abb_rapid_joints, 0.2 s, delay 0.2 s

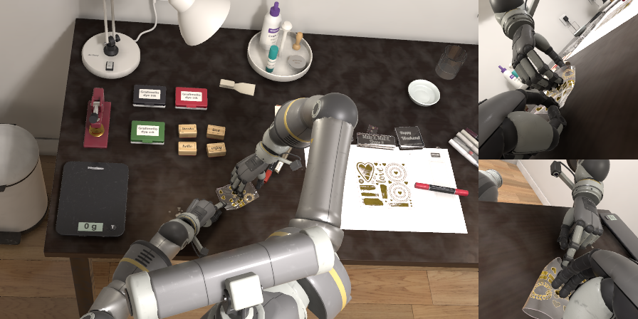R joints -30 127 -14 90 16 46 45, 488 -441 785, -9 -2 -100, 29 96 -4, 39, tips 13 13 105, 18 66 106, 3 63 106, -10 63 102, -23 65 92. L joints 73 -5 -88 73 49 -24 0, 510 -318 747, 6 -38 -92, -16 91 -38, 0, tips 27 -65 80, 24 -92 101, 5 -33 54, -8 -32 50, -18 -32 46. Torso joints 166. Camera -20 426 2360, 31 -48 -82, -72 -68 12
T_ROB_R: MoveAbsJ [-29.6,127.0,-14.1,90.0,16.0,45.8,44.8], vmax, fine, tool0;
T_ROB_R: g_MoveTo 39.2;
T_ROB_R: Set_thumb [13.1,12.8,104.7];
T_ROB_R: Set_index [17.7,65.8,105.8];
T_ROB_R: Set_middle [3.2,63.3,105.6];
T_ROB_R: Set_ring [-10.3,63.3,102.2];
T_ROB_R: Set_little [-23.3,64.6,91.5];
T_ROB_L: MoveAbsJ [73.5,-5.4,-87.9,73.1,49.4,-24.5,-0.1], vmax, fine, tool0;
T_ROB_L: g_MoveTo 0.0;
T_ROB_L: Set_thumb [27.3,-65.2,79.7];
T_ROB_L: Set_index [24.0,-92.2,101.5];
T_ROB_L: Set_middle [4.6,-33.4,53.6];
T_ROB_L: Set_ring [-8.4,-31.9,49.6];
T_ROB_L: Set_little [-18.4,-31.7,45.6];
Set_torso [166.4];

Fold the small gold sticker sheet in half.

T_ROB_R: MoveAbsJ [-31.4,128.9,-14.0,90.6,15.8,41.8,45.6], vmax, fine, tool0;
T_ROB_R: g_MoveTo 24.2;
T_ROB_R: Set_thumb [13.1,20.1,104.8];
T_ROB_R: Set_index [17.8,56.3,105.9];
T_ROB_R: Set_middle [3.2,56.1,105.6];
T_ROB_R: Set_ring [-10.2,56.9,102.2];
T_ROB_R: Set_little [-23.3,59.3,91.5];
T_ROB_L: MoveAbsJ [73.6,-5.6,-88.1,72.7,49.4,-24.8,-0.1], vmax, fine, tool0;
T_ROB_L: Set_thumb [27.3,-65.7,79.3];
T_ROB_L: Set_index [23.6,-87.4,103.4];
T_ROB_L: Set_middle [4.1,-33.3,53.5];
T_ROB_L: Set_ring [-8.4,-32.0,49.4];
T_ROB_L: Set_little [-18.5,-31.1,46.2];
